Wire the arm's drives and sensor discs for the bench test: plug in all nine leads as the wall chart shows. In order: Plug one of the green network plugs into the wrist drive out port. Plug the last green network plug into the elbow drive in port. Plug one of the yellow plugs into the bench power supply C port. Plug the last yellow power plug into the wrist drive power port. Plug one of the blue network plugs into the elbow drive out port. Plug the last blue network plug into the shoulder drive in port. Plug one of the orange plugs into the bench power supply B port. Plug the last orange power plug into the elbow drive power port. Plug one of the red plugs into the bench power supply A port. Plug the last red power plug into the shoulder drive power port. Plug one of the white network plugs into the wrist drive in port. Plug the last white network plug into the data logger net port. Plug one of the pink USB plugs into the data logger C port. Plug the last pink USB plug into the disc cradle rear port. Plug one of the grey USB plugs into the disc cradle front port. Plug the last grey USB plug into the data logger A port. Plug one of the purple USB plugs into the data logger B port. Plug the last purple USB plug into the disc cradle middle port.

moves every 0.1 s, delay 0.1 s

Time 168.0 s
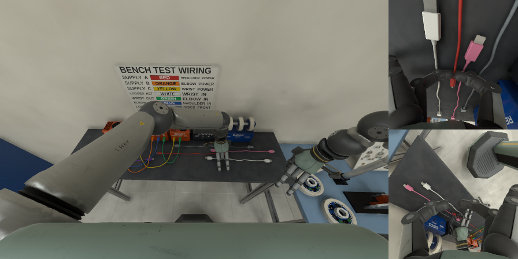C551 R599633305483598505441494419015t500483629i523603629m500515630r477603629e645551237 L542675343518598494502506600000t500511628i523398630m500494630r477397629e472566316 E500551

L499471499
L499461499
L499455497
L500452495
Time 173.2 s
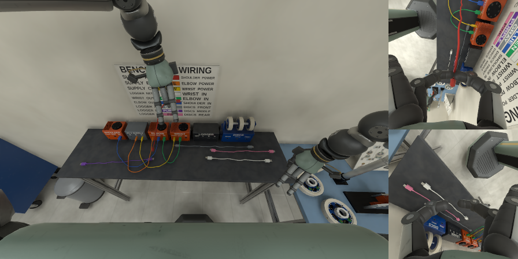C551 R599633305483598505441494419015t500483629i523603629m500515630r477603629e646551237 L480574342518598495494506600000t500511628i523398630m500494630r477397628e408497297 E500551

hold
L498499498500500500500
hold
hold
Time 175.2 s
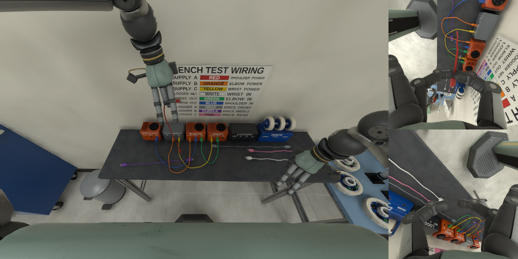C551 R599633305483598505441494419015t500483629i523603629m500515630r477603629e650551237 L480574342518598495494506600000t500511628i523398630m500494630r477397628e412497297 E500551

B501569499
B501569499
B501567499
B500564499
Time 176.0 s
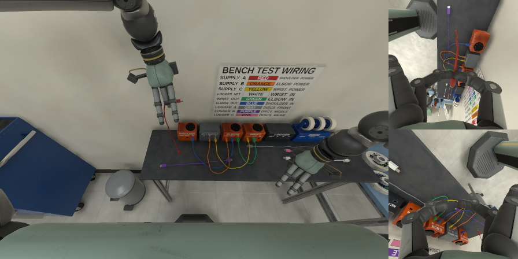C551 R600633305483598505441494419015t500483629i523603629m500515630r477603629e650551237 L480574342518598495494506600000t500511628i523398630m500494630r477397628e412497298 E500551

B500535499
B501527500
B500520500
B500513500
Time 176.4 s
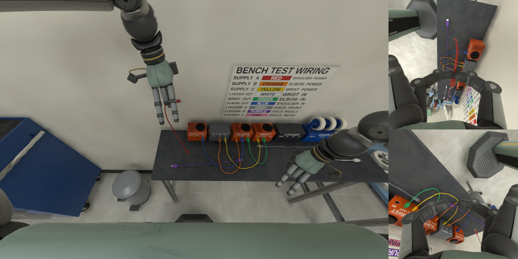C551 R600633305483598505441494419015t500483629i523603629m500515630r477603629e648551237 L480574342518598495494506600000t500511628i523398630m500494630r477397628e410497298 E500551

hold
hold
hold
hold
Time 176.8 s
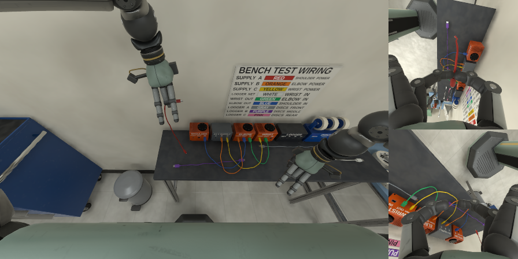C551 R600633305483598505441494419015t500483629i523603629m500515630r477603629e646551237 L480574342518598495494506600000t500511628i523398630m500494630r477397628e408497298 E500551

hold
hold
hold
L501507499
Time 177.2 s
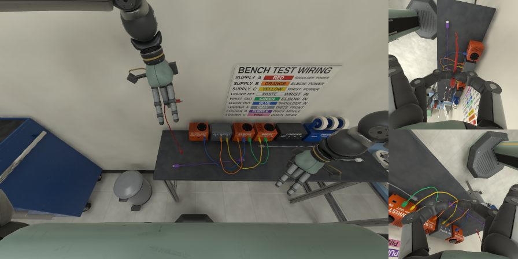C551 R599633305483598505441494419015t500483629i523603629m500515630r477603629e646551237 L480574342518598495494506600000t500511628i523398630m500494630r477397628e408497298 E500551

L506516499
L511529500500499500500
L515540501500498500500
L519545502500496499500
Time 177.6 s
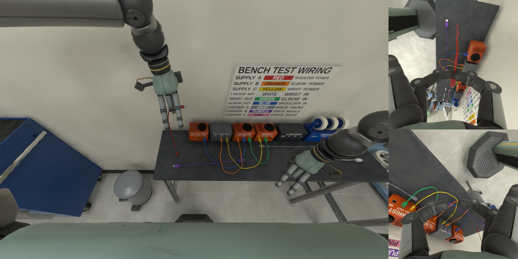C551 R599633305483598505441494419015t500483629i523603629m500515630r477603629e646551237 L484584342517598495493506600000t500511628i523398630m500494630r477397628e409501301 E500551

L523544503500495499500
L526543503501494500500e523522521
L528543503501492500500e526522520
L528542502501490499500e526525519
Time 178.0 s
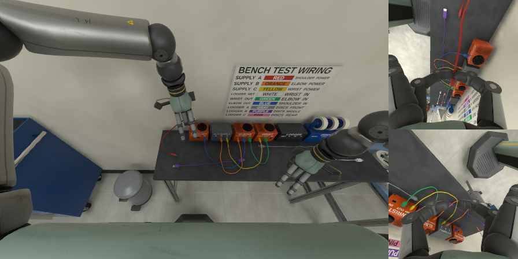C551 R599633305483598505441494419015t500483629i523603629m500515630r477603629e646551237 L495604344518598497485506599000t500511628i523398630m500494630r477397628e417511310 E500551

L527539502501488499500e525527517
L524535501500485499500e523525514
L521530500500482499500
L517525499501482500500
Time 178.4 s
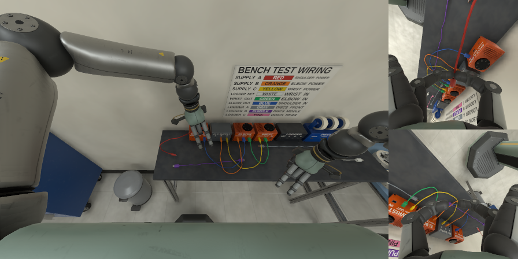C551 R599633305483598505441494419015t500483629i523603629m500515630r477603629e646551237 L506620345518598500465507593000t500511628i523398630m500494630r477397628e427521317 E500551

L516522498501482500500
L517522498501482499500
L517522499501482499500
L516522499500482500500
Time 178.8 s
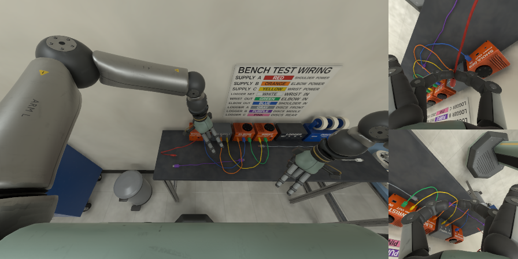C551 R599633305483598505441494419015t500483629i523603629m500515630r477603629e646551237 L514631345518598506441506580000t500511628i523398630m500494630r477397628e435530321 E500551

L515522499500482500500
L514523499501482500500
L513523499501482499500
L512523500500482499500
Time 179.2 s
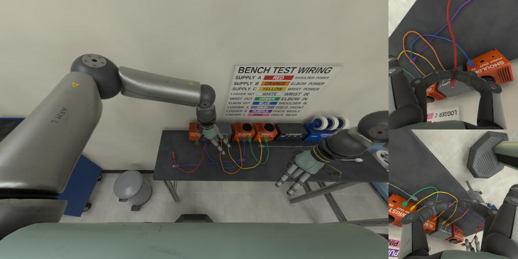C551 R599633305483598505441494419015t500483629i523603629m500515630r477603629e645551237 L521641345515598510421506561000t500511628i523398630m500494630r477397628e443539322 E500551

L512523500500482500500e521520500
L511524500500482500500e522520499
L511523500501482500500e522519497
L510523500501482500500
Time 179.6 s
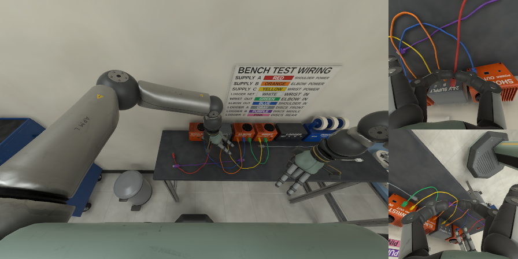C551 R599633305483598505441494419015t500483629i523603629m500515630r477603629e645551237 L526652346512598513407506537000t500511628i523398630m500494630r477397628e451548322 E500551

L510522501501483499500
L509524504501483499500
L508522506501484500500
L506516506500488500500
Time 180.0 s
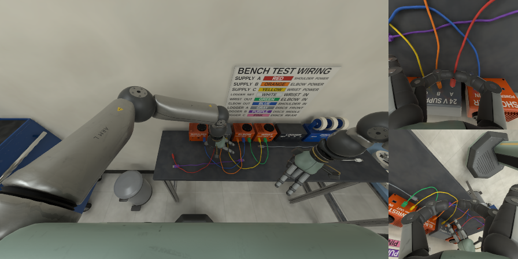C551 R599634305483598505441494419015t500483629i523603629m500515630r477603629e645551237 L531663348508598517401506512000t500511628i523398630m500494630r477397628e460558321 E500551

L503509505500493499500
L500504504501497499500
L499502501501498500500
L499500500
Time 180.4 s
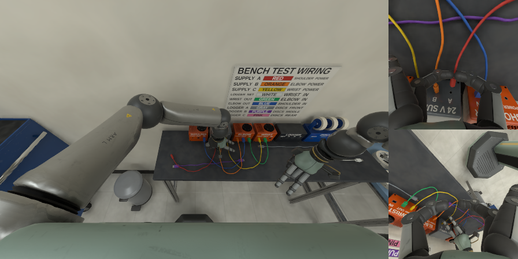C551 R599634305483598505441494419015t500483629i523603629m500515630r477603629e645551237 L532668350506598518400506502000t500511628i523398630m500494630r477397628e464563319 E500551

hold
hold
hold
L499499499
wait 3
